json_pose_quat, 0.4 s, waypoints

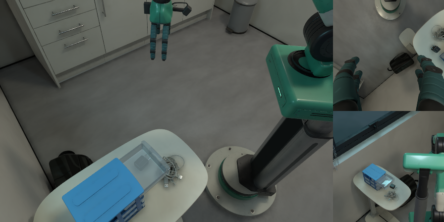R 556 -42 1014, 0 0 -100, 0 100 0, 126, tips 18 -74 147, 18 74 147, -18 74 147, -18 -74 147. Camera 492 611 1466, 3 -62 -79, -100 -9 4
{"arm": {"position": [0.556, -0.042, 1.014], "rotation": [0.000, 0.000, -1.000, 0.000], "gripper": 0.126, "thumb": [0.018, -0.074, 0.147], "index": [0.018, 0.074, 0.147], "middle": [-0.018, 0.074, 0.147], "ring": [-0.018, -0.074, 0.147]}}

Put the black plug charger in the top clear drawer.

{"arm": {"position": [0.560, -0.026, 1.008], "gripper": 0.108, "thumb": [0.018, -0.062, 0.147], "index": [0.018, 0.062, 0.147], "middle": [-0.018, 0.062, 0.147], "ring": [-0.018, -0.062, 0.147]}}
